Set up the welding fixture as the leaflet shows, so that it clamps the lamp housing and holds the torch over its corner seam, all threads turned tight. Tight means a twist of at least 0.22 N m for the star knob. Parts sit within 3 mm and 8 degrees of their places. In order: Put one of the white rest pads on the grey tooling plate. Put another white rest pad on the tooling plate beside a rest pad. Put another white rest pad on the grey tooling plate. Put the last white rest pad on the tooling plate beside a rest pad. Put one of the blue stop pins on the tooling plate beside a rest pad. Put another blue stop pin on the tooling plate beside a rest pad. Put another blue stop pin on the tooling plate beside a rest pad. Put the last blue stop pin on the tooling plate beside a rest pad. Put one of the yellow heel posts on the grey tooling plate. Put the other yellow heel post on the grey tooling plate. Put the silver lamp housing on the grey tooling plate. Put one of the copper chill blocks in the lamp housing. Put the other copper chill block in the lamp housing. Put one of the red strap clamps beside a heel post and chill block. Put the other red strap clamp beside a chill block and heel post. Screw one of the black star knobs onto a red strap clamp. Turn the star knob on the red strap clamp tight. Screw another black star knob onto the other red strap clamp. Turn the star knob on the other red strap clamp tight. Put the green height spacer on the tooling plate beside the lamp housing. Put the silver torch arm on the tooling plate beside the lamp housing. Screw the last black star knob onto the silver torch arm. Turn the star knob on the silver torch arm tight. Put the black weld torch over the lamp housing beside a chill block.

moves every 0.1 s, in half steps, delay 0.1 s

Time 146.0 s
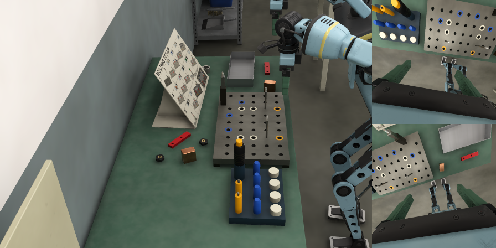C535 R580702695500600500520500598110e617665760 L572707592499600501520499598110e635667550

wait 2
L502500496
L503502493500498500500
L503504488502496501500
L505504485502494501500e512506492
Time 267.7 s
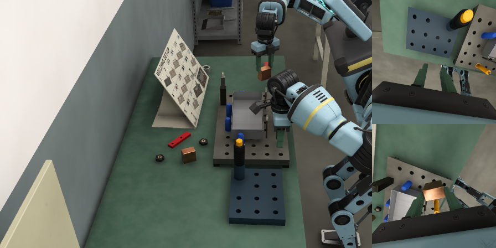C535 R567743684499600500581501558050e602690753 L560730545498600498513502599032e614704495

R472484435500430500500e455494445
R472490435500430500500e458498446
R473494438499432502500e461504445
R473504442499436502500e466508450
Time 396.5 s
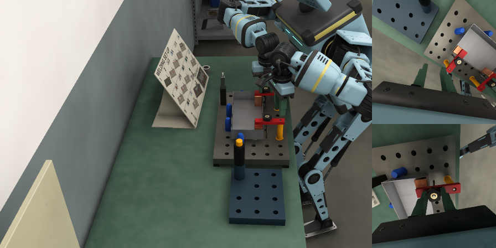C535 R567755660500600499600500492032e535695731 L567730588499600498478502598032e634704559

hold
R500500500500506500500
hold
hold
R500500500500524500500
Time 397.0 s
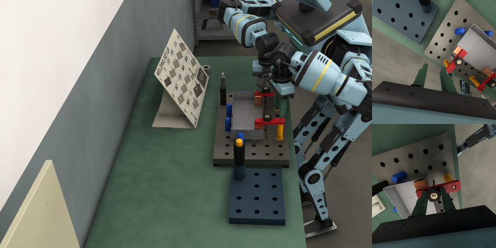C535 R567755660500600499599500486032e535695731 L567730588499600498478502598032e634704559

R500500500500544500500
R500500500500550500500
R500500500500546500500
R500500500500532500500
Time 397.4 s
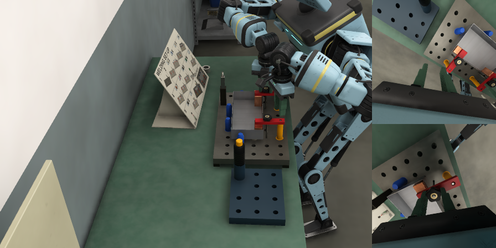C535 R567755660500600499591500459032e536693731 L567730588499600498478502598032e634704559

hold
hold
hold
R500500500500504500510
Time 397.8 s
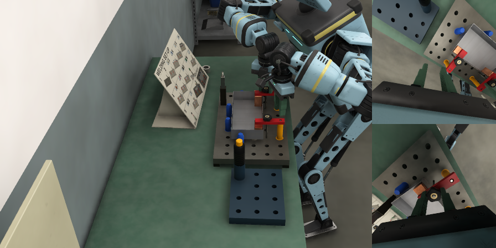C535 R567755660500600499588500452032e536693731 L567730588499600498478502598032e634704559

R499496502500504500508
R499480502
R498460504500500500500e506470507
R489444515500494500500e502466521
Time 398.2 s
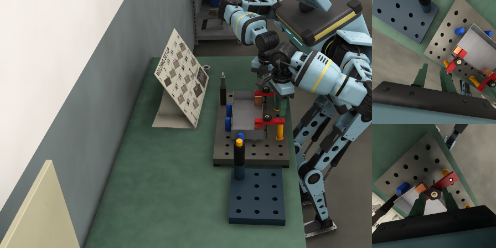C535 R566750660500600499587500451040e536690732 L567730588499600498478502598032e634704559

R475436531500486500500
R455440552502476501500
R442448566502470501500
R436456574500466500500
